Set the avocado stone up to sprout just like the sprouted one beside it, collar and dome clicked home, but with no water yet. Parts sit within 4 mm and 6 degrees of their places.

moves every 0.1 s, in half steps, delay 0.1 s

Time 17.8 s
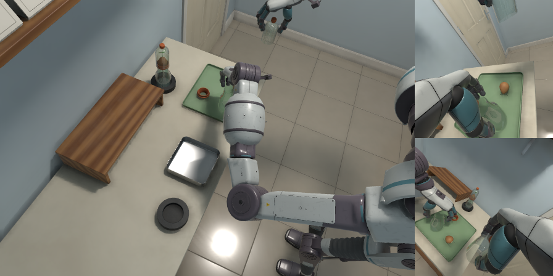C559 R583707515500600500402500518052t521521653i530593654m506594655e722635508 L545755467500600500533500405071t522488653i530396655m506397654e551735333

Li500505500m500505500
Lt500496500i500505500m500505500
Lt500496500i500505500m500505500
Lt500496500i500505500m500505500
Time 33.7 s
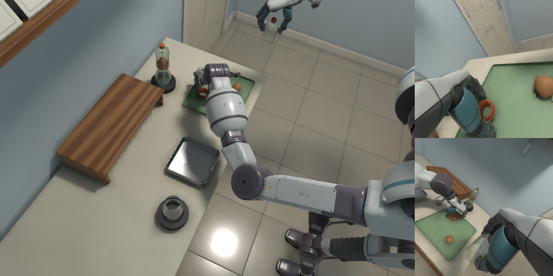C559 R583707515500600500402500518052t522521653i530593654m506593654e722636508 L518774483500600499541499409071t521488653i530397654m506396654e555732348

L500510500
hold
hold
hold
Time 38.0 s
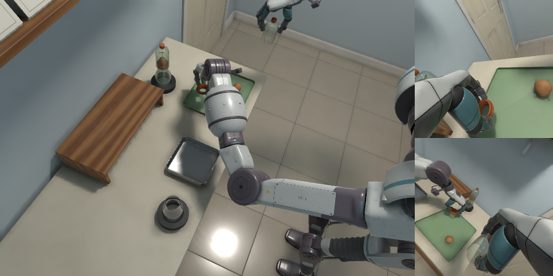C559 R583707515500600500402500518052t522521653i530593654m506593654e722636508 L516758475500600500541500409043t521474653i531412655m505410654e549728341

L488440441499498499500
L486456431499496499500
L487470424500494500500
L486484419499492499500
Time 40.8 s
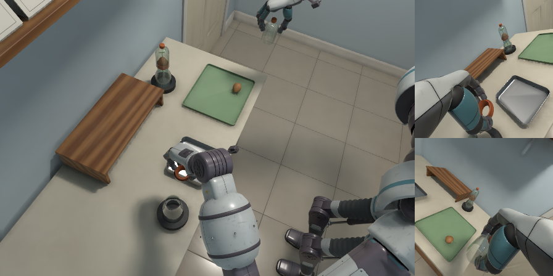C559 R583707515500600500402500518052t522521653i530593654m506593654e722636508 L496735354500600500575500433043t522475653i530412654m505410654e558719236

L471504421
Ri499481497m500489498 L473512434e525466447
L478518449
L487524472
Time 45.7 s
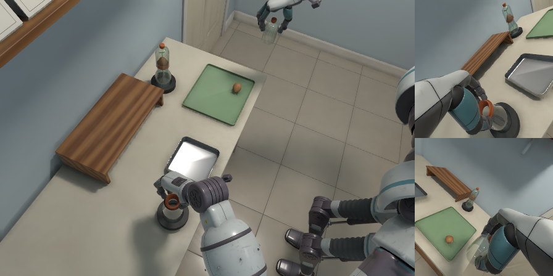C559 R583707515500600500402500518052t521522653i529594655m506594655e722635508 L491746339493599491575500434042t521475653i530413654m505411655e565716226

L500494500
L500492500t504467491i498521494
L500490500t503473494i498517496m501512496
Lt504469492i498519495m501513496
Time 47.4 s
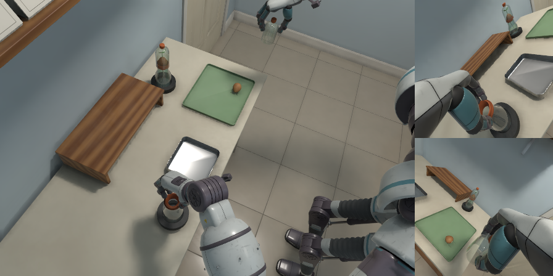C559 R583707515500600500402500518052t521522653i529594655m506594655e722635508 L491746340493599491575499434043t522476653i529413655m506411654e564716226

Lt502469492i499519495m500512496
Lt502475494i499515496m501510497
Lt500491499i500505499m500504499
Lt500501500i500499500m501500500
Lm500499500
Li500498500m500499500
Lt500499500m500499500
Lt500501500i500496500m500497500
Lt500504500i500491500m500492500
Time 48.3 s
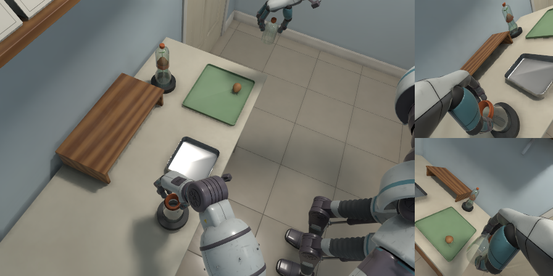C559 R583707515500600500402500518052t521522653i529594655m506594655e722635508 L491746339493599491575499434048t522479654i529411655m506409654e564716226

L500502500t500507499i500488500m500490500
Lt500510499i500489500m500490500
Lt500509500i500492500m500492500
Lt500504500m500496500
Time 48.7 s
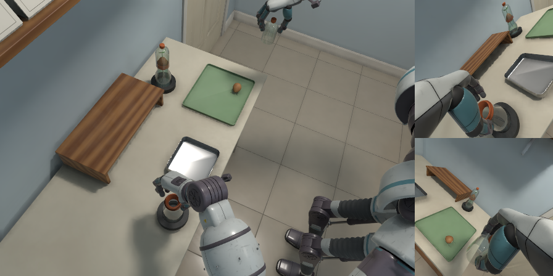C559 R582707515500600500402500518052t521522653i529594655m506594655e722635508 L491746340493599491575499434068t521487653i529399655m506398655e564716226

hold
hold
Lt500499500
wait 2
L500494500
L500486500
L500476500
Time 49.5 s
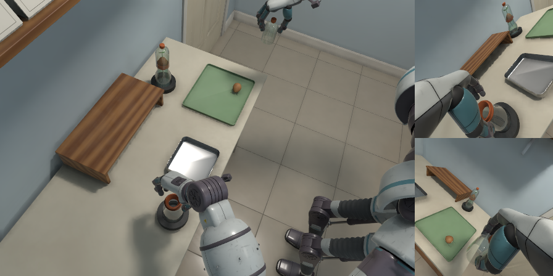C559 R583707515500600500402500518052t521522653i529594655m506594655e722635508 L491745339493599491575499434073t521489653i529396655m506396655e564716226

L500470500
L500466500
L500468500
L500474500
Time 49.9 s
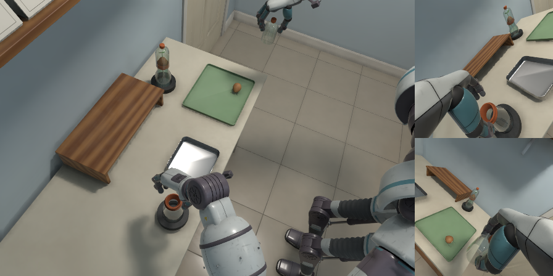C559 R583707515500600500402500518052t521522653i529594655m506594655e722635508 L491739340493599491575499434073t521489653i529396655m506395655e563714227

L499480499
hold
hold
hold
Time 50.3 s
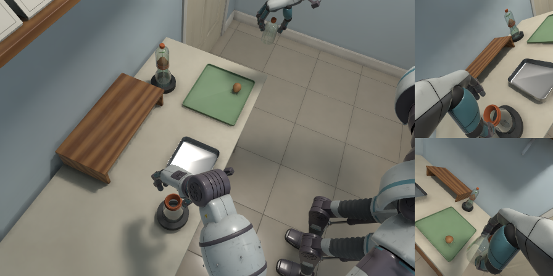C559 R583707515500600500402500518052t521522653i529594655m506594655e722635508 L491736339493599491575499434073t521489653i529396655m506395655e562713227

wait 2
Lt500502501i499496501m500506498
Lt500510501i497488501m500526487
Lt500519500i494480499m501542466
Lt500521498i493481498m502541449
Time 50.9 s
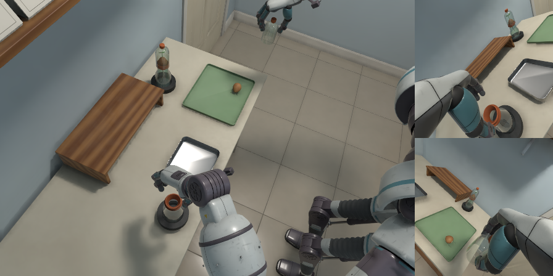C559 R583707515500600500402500518052t521522653i529594655m506594655e722635508 L491736339493599491575499434074t521495654i528388656m506413647e562713227

Lt500515498i495487497m502524458
Lm501508478
Lm501503491
Lt500501500m500500493
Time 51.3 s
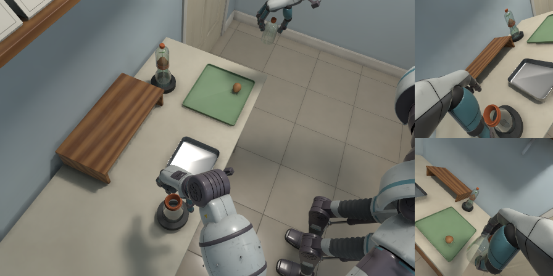C559 R583707515500600500402500518052t521522653i529594655m506594655e722635508 L491736339493599491575499434085t521513652i522371653m508445599e562713227

hold
hold
hold
hold
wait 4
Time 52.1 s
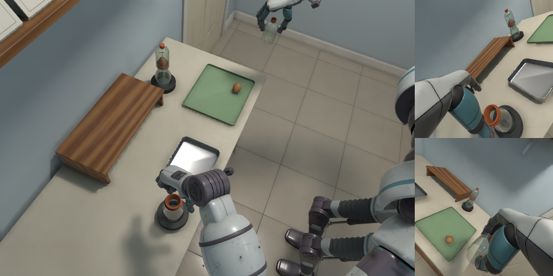C559 R583707515500600500402500518052t521522653i529594655m506594655e722635508 L491736339493599491575499434086t521514652i522371653m508445593e562713227

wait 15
L505498512501500499500t501496501i500508502
L512498526504500496500t500493502i500512502
L518498543508500494500t500490501i500514501
L520496555509498492500t500489501i500512501
L526494571511498491500t501490500i500511500
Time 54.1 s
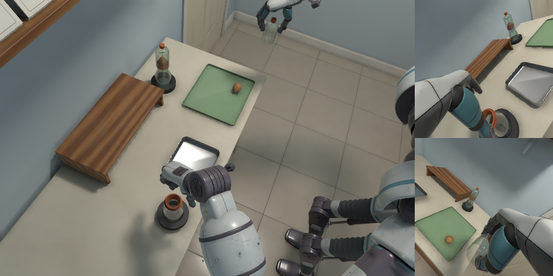C559 R583707515500600500402500518052t521522653i529594655m506594655e722635508 L493736346496600495575499434071t521507653i522385654m508445593e559717232

L531494583512498489500i500511500
L534496589515498489500t500497498i500511499
L534494589516498488500t500495499i500504500e480532562
L534496589515498486500t500492500i500504500
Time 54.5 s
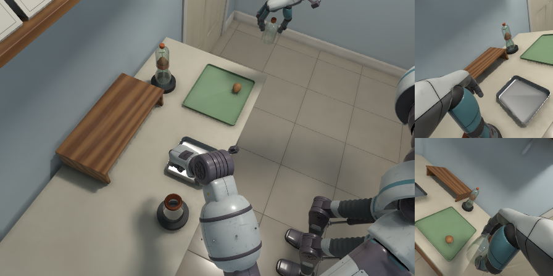C559 R582707515500600500402500518052t521522653i529594655m506594655e722635508 L500735364504600504576500436055t522497653i522398654m508445593e555725246

L532496590515498489500t500490500i500503500
L535504593515496489500t500489500
L537506591514496491500i501508500m500500499
L537510588512496492500t499500500i500501500m500501500
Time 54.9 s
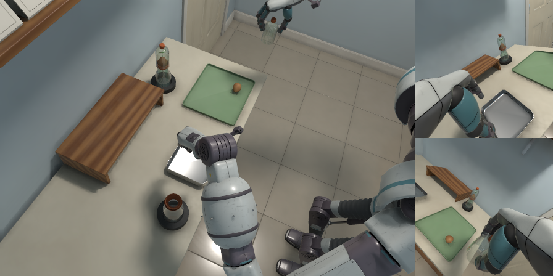C559 R582707515500600500402500518052t521522653i529594655m506594655e722635508 L508734383513598515578499437042t522486653i522401654m508445593e552732261

L536516586512496492500t499499500
L536522586512494492500t499498500m500500501
L538522587514494493500t500497500
L538522587514494493500
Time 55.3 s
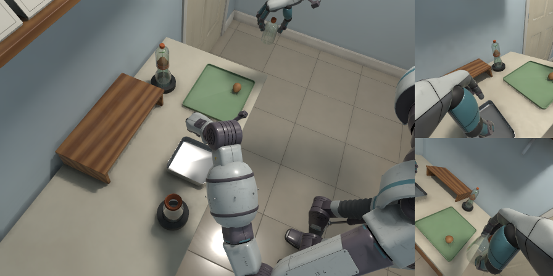C559 R583707515500600500402500518052t521522653i529594655m506594655e722635508 L516738402518595524580500440039t521483653i522402654m508446593e554741275

L538522584512492492500
L539524585511492494500
L541524587512494495500e522532562
L539524585512494495500
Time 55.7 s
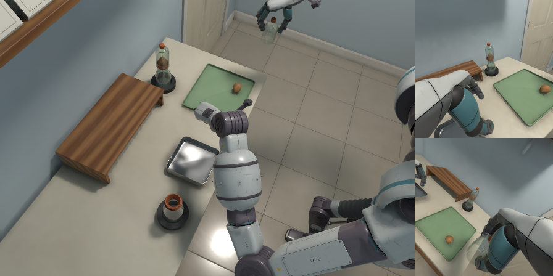C559 R583707515500600500402500518052t521522653i529594655m506594655e722635508 L525743423522592534583501444038t521482653i522402654m508446593e558748290

L538524584512494492500
L539524585512494492500
L539522588512494495500
L538522587512492495500
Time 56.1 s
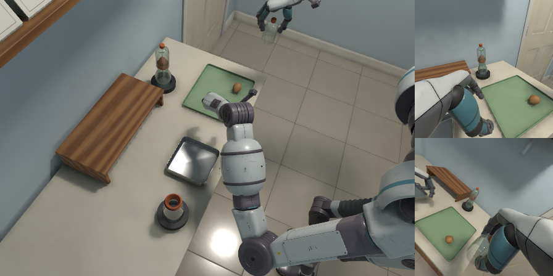C559 R582707515500600500402500518052t521522653i529594655m506594655e722635508 L532747439525588541585500448038t521482653i522402654m508446593e564755304

L538522584511492494500e534524562
L538524584512494492500e530518556
L535524584514494493500e510502543
L536528583512492495500e510500543
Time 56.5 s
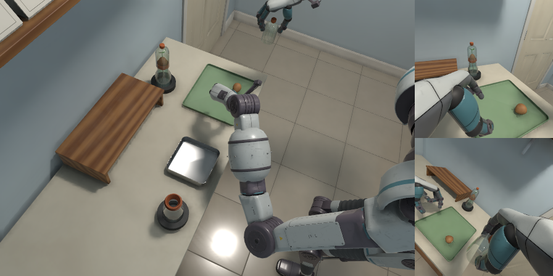C559 R583707515500600500402500518052t521522653i529594655m506594655e722635508 L540752458528582549587499451038t521482653i522402654m508446593e569758316

L535532581510492495500e524510551
L538540581510494495500e542518556
L536546577508496497500
L531548562
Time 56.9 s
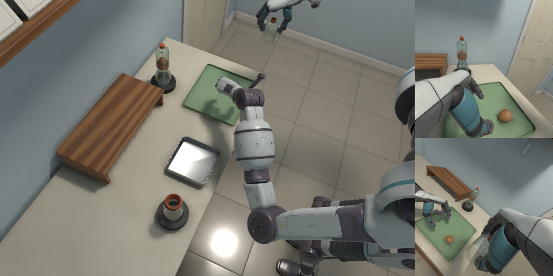C559 R582707515500600500402500518052t521522653i529594655m506594655e722635508 L548759475529578556589499455038t521482653i522402654m508446593e576760327

L523548544503498500500
L515540529
L510530519
L505516510
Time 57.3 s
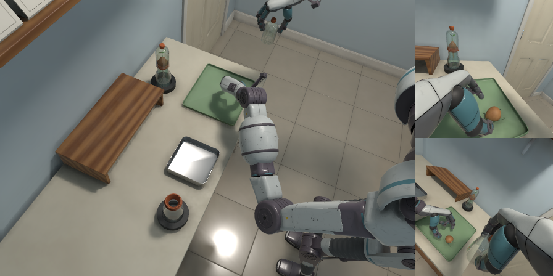C559 R583707515500600500402500518052t521522653i529594655m506594655e722635508 L552768484529577557590499456038t521482653i522402654m508446593e581762332

hold
hold
hold
L500504503
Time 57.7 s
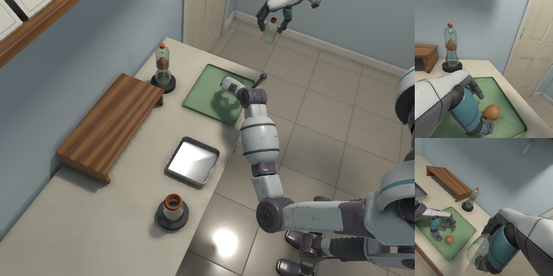C559 R583707515500600500402500518052t521522653i529594655m506594655e722635508 L553769485528577558590500456038t521482653i522402654m508446593e582762333

L503508505
L505512510
L506514511
L507518514
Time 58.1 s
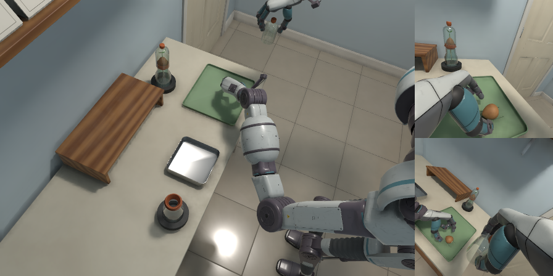C559 R583707515500600500402500518052t521522653i529594655m506594655e722635508 L554771487528577557590500456038t521482653i522402654m508446593e583762334

L508520515
L507520514
Rt502529494i500480496m501487496 L505518512
L502514510e499498504
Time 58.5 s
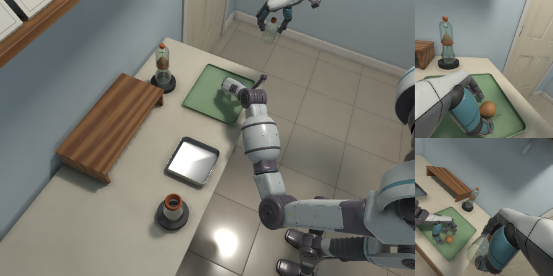C559 R583707515500600500402500518052t521522653i530593655m506594655e722635508 L555775490529577557590499456038t521482653i522402654m508446593e585763336

L502508507
hold
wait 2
Lt500497500i500503500
Lt500495500i500505500
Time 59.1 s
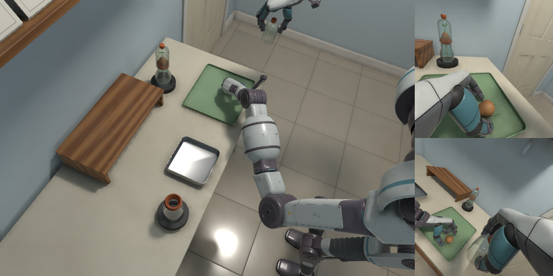C559 R583707515500600500402500518052t521521653i530593655m506593655e722635508 L555776491528577558590500456038t521482653i522402654m508446593e584762336

hold
Rt503530493 Lt500496500i500504500
Lt500496500i500504500
Li500504500
